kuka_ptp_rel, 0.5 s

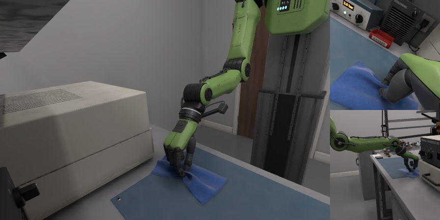R joints 25 -7 64 -47 0, 639 -65 877, 7 12 -99, 100 4 8, 0, tips 15 39 123, 16 56 124, 6 44 64, -10 42 58. Torso joints 845. Camera 915 188 1182, -63 -71 -32, -73 68 -7

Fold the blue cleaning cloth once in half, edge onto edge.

PTP_REL {A1 2.04, A2 0.04, A3 -2.30, A4 -2.80, A5 0.12}
